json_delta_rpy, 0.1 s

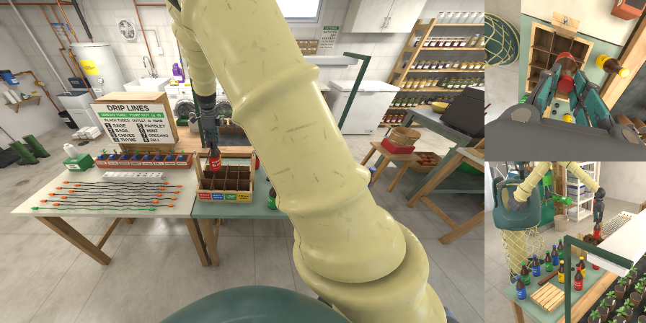R 805 -204 1095, 1 0 -100, 88 -47 1, 27. Base. Camera 128 -37 1515, 70 -34 -62, -44 -90 0

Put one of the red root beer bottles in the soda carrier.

{"arm": {"position": {"x": -14.0, "y": 18.0, "z": 1.0}, "grip": 0.00}}
